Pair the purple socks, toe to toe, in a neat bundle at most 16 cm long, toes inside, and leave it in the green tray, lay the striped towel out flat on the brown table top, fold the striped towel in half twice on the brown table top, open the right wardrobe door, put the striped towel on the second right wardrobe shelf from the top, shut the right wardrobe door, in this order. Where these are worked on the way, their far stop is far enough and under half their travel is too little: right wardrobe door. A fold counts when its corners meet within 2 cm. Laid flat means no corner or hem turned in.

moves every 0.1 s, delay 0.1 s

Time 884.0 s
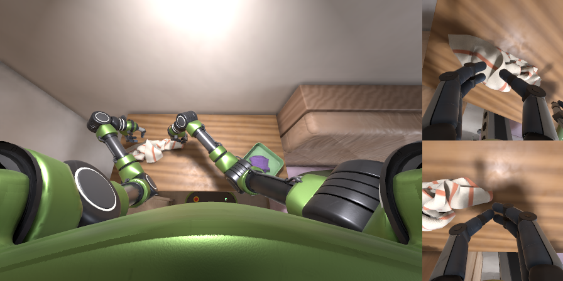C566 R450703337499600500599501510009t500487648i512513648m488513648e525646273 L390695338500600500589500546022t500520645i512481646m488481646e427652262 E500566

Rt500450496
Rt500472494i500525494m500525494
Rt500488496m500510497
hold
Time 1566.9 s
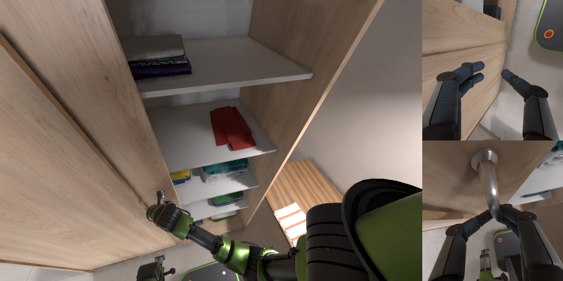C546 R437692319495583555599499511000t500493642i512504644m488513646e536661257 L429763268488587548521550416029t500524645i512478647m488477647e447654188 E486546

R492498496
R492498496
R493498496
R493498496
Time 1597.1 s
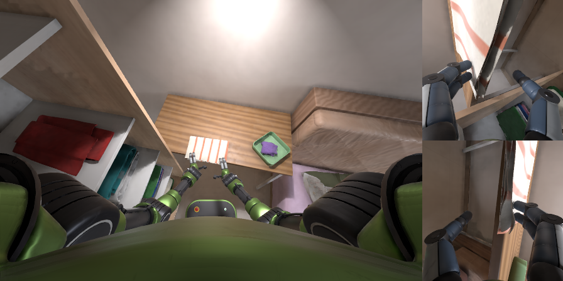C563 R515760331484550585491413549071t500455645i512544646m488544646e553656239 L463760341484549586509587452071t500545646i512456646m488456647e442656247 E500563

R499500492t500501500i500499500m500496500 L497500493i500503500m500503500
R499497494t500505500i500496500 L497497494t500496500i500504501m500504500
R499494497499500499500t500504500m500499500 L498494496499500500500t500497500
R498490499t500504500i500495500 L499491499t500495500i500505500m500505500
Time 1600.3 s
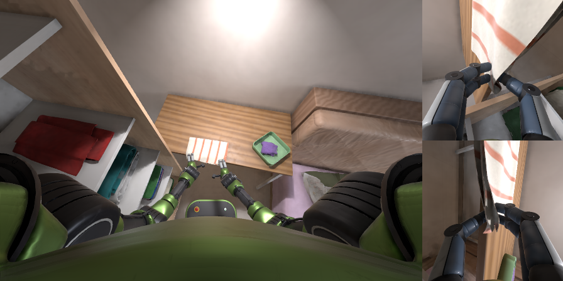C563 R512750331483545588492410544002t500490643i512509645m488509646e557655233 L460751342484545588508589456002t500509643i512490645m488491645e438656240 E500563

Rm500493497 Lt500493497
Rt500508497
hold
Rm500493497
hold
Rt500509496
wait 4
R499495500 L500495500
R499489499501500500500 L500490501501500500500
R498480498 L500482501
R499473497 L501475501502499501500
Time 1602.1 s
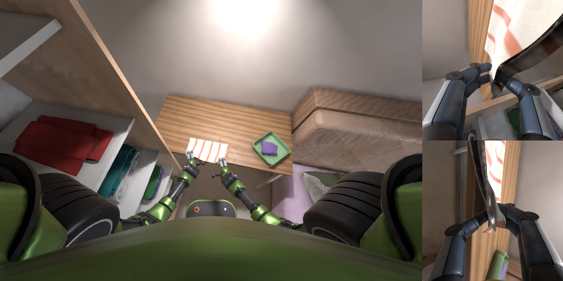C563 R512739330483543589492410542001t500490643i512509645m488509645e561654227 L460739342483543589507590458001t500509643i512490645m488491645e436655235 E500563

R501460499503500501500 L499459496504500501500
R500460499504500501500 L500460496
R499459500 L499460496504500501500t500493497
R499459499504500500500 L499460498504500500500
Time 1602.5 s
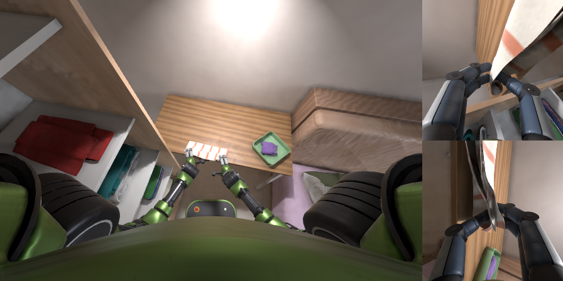C563 R512726330483540590493409540001t500490643i512509645m488509645e565652222 L460727342483540590507592461001t500509643i512490645m488491645e432654229 E500563

R498458499504500500500 L499460498504500500500
R498458497504500501500 L499461497504500501500
R498458498504500501500 L500460497504500501500
R498458499505500501500 L500459497505500501500
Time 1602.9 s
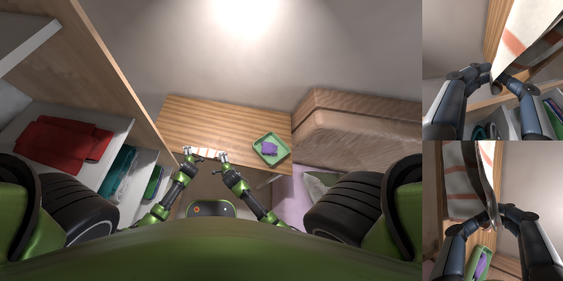C563 R512713329483537591493407536001t500490643i512509646m488509645e568651219 L460714341483536592506593464001t500509643i512490645m488491645e429653224 E500563

R499459499505500501500 L501459497505500501500
R500459499506500501500 L501460497506499501500
R500459498506500501500 L501460497506499501500
R500459497506500501500m500492497 L499461497506500501500
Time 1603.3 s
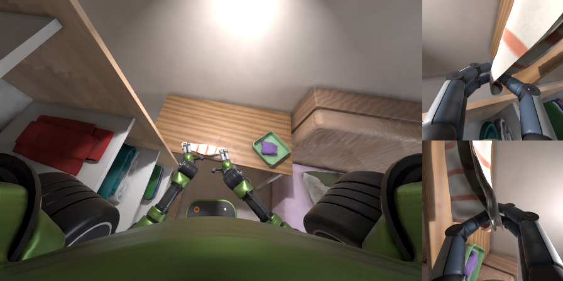C563 R511700329482532593494405532001t500490643i512509646m488509645e571649216 L460702340482531593505595469001t500509643i512490645m488491645e427652221 E500563

R500459497505500501500 L498460498505500501500
R502459497505500501500 L497461497505500501500
R502458499506499501500i500492497 L498461497506498501500
R501458501506498501500 L499461497506497502500
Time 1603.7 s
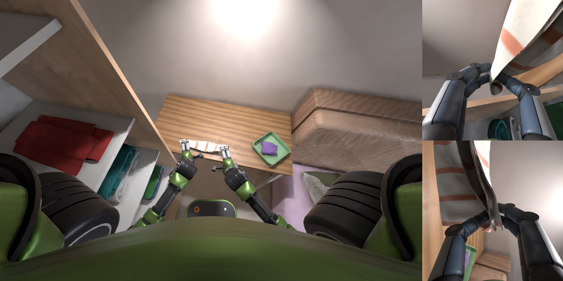C563 R512687328482527595495404527001t500490643i512509646m488509646e574648214 L459689340482526595504597474001t500509643i512490645m488491645e425651218 E500563

R501459502506495502500 L501461497506495502500
R502460503506494502500 L502461497506493502500
R504461504507492502500 L504462497507492502500
R505461505507492502500 L506462496507491502500
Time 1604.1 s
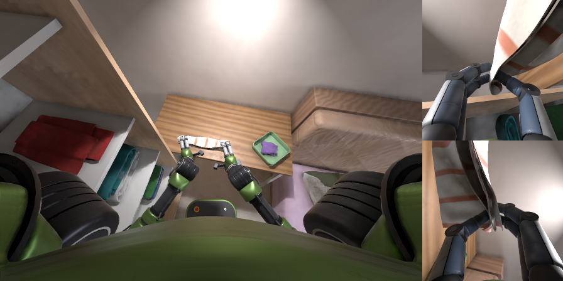C563 R512675329477521595495402520001t500490643i512509646m488509646e575646210 L460677339477520595504598480001t500509643i512490645m488491645e423651218 E500563

R507461506507492503500 L507462496507491503500
R507461507507492503500 L507461496506491503500
R508460508507492503500 L507462495506492502500
R509460509507492502500 L506462495506492502500
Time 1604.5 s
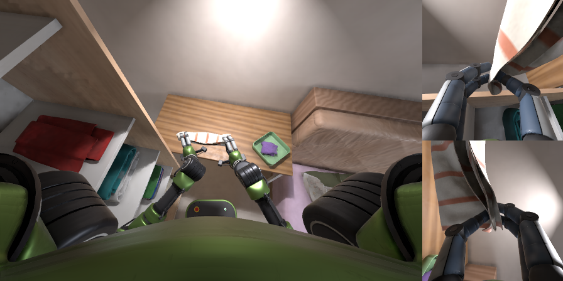C563 R514662331468513594497401513001t500490643i512509646m488509646e571645205 L461665338467513594502599488001t500509643i512490645m488491645e422652223 E500563

R510460510507492502500 L507462493507492502500
R511460512507492502500 L508461492507491503500
R511460513507491502500 L510460492507491502500
R511461514507491502500 L511461492506491502500
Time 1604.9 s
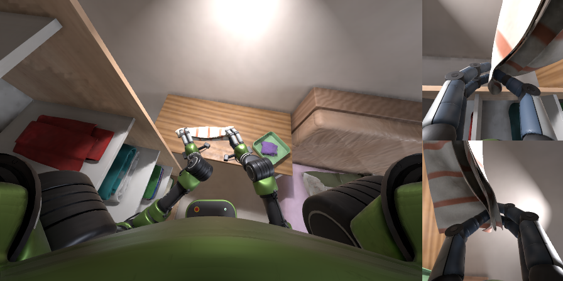C563 R517650335460506591498400506001t500490643i512509646m488509646e563646203 L464653336459505591501600495001t500509643i512490645m488491645e424653229 E500563

R510464513506492502500 L511463493506492502500
R509468512506493502500 L510467494506493502500
R507473510505494502500 L508473494505494502500
R505478508504495502500 L507479494504495501500
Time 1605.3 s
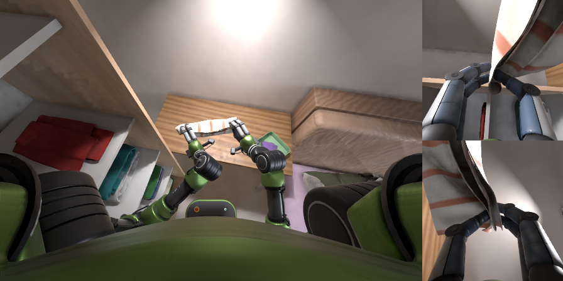C563 R519639339452500588500400500001t500490643i512509646m488509646e554648207 L467642334452499588499600501001t500509643i512490645m488491645e429655235 E500563

R503485505
L502493497
hold
hold
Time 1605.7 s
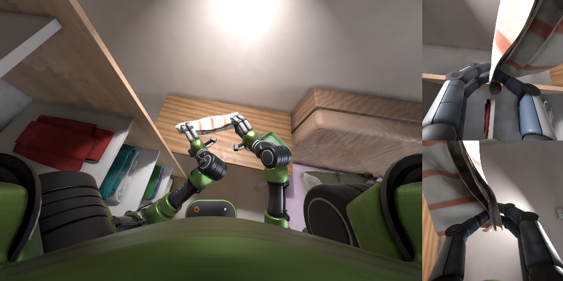C563 R520634340449497586502400497001t500490643i512509646m488509646e551650211 L468638332449496586498600503001t500509643i512490645m488491645e432655238 E500563

hold
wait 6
L500498499
R500494499e500494501 L500493499e500494500
R500485499e500486501 L500485499e500486500
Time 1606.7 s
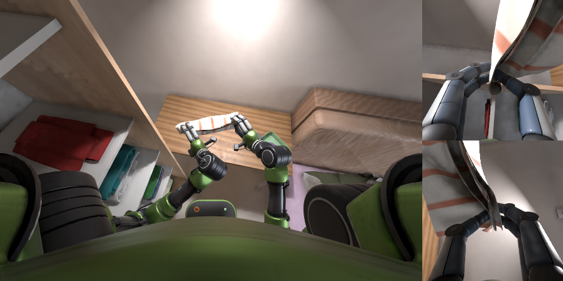C563 R520634340449497586502400497001t500490643i512509646m488509646e551650212 L468638332449496586498600503001t500509643i512490645m488491645e432655238 E500563

R500477499e500478501 L500477499e500478500
R499474499e500474500 L500474499e500473500
R499476499e500475500 L500476499e499475500
R499484499
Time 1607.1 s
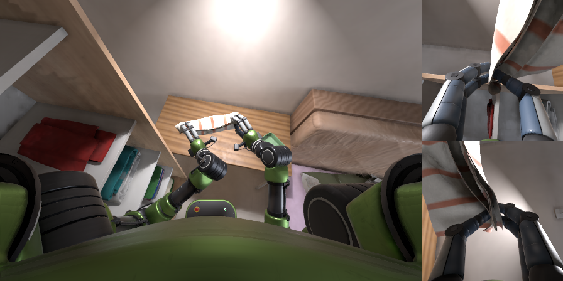C563 R520634340449497586502400497001t500490643i512509646m488509646e551650212 L468637332449496586498600503001t500509643i512490645m488491645e432655238 E500563

L499492499
hold
hold
Li500507497
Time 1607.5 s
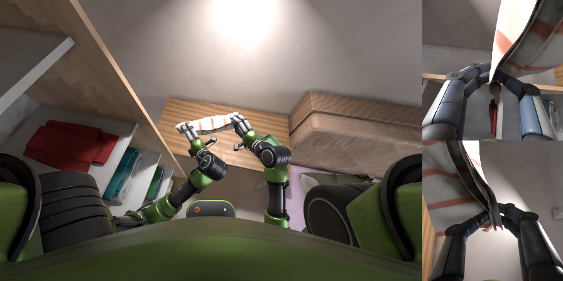C563 R520635341449497586502400497001t500490643i512509646m488509646e551650212 L468638333449496586498600503001t500509643i512490645m488491645e432655238 E500563

hold
R500499499
hold
B500500501
B499500506
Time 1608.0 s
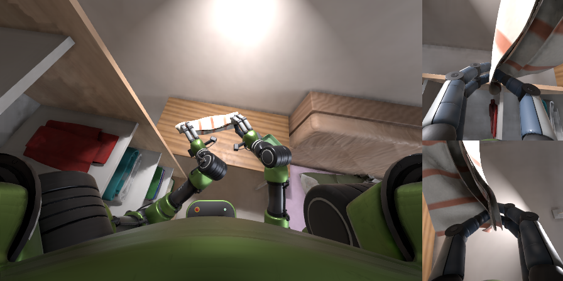C563 R520634341449497586502400497001t500490643i512509646m488509646e551650212 L468637332449496586498600503001t500509643i512490645m488491645e432655238 E500563

B498499514
B497499523
B495499532
B494499540
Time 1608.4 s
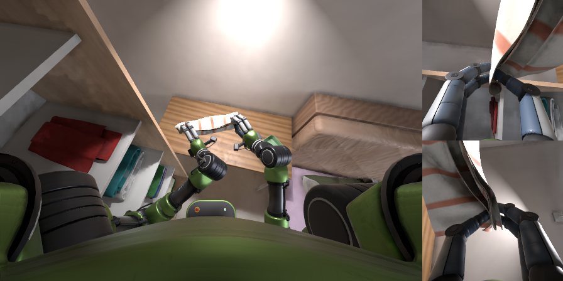C563 R520634340449497586502400497001t500490643i512509646m488509646e551650212 L468637332449496586498600503001t500509643i512490645m488491645e432655238 E500563

B493498547
B493497554
B492497560
B491497566
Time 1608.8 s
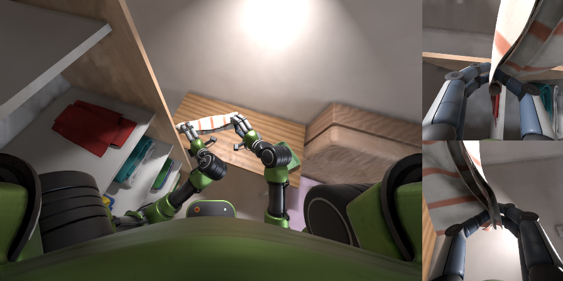C563 R520634341449497586502400497001t500490643i512509646m488509646e551650212 L468637332449496586498600503001t500509643i512490645m488491645e432655238 E500563

B490497571
B489497575
B489497578
B488496581
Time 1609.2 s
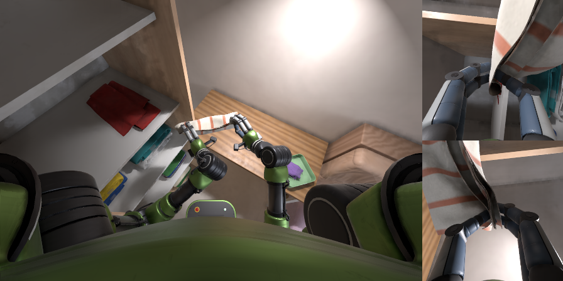C563 R520634340449497586502400497001t500490643i512509646m488509646e551650212 L468637332449496586498600503001t500509643i512490645m488491645e432655238 E500563

B488496584
B488496585
B489496584
B488496583
